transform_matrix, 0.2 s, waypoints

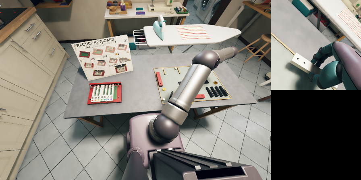R 580 -461 78, 5 1 -100, 98 18 5, 18, tips 15 31 124, 23 63 125, 7 63 125, -10 41 57, -21 41 52. Base. Head -4 60. Camera 9 146 667, 50 -4 -87, -8 -100 0
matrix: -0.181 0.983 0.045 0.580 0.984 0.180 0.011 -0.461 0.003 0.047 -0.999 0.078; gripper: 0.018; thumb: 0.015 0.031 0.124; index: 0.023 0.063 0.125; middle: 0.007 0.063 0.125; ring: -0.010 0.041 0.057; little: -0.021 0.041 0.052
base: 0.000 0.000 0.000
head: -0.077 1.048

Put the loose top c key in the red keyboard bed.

matrix: -0.073 0.997 0.036 0.574 0.997 0.073 0.009 -0.420 0.006 0.037 -0.999 0.088; gripper: 0.003; thumb: 0.015 0.044 0.120; index: 0.022 0.058 0.123; middle: 0.006 0.056 0.122; ring: -0.010 0.043 0.056; little: -0.021 0.042 0.050
base: 0.000 0.001 0.000
